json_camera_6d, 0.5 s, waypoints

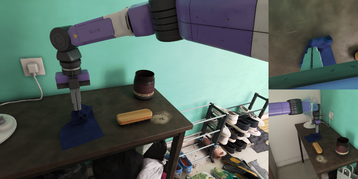R -225 67 633, -4 88 47, 93 -14 34, 2. Camera 443, 4 -88 -48
{"arm": {"position": [-0.225, 0.067, 0.633], "rotation": [-0.371, -0.446, 0.814, 0.928, -0.144, 0.344], "gripper": 0.002}}

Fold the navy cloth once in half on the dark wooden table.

{"arm": {"position": [-0.234, 0.077, 0.664], "rotation": [-0.370, -0.457, 0.809, 0.928, -0.146, 0.342], "gripper": 0.000}}
